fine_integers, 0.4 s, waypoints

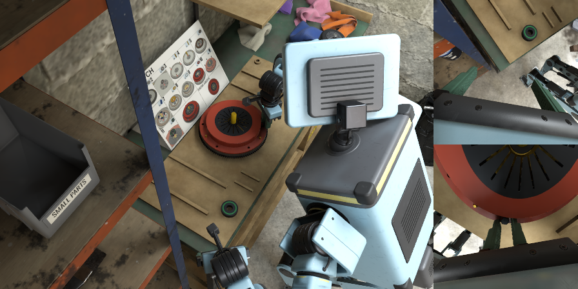R 432 -141 71, 0 0 -100, 81 -58 0, 21. L 289 398 154, 33 -35 -88, -72 -70 0, 110. Base. Camera 89 724 1237, 31 -48 -82, -84 -55 0
43206,-14077,7102,-27898,-14394,-25,2062,28857,39823,15424,26408,-11185,6713,11000,0,0,0

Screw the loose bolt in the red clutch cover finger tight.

43239,-14059,7113,-27136,-15793,-52,2062,28853,39827,15422,26412,-11187,6717,11000,-2,4,0
